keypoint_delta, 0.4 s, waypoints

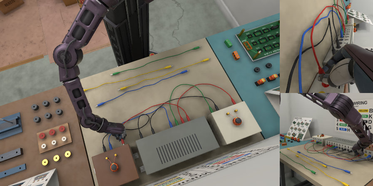R -131 924 127, 21 79 -58, 94 0 34, 1, tips 13 30 105, 13 50 105, 6 37 56, -9 35 50, -18 34 45. Base. Camera 965, -5 93 36, 100 5 0

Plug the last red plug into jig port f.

R501500498503501502495501499t499508497i501491497m500500500r500500500l500500500 B500500500
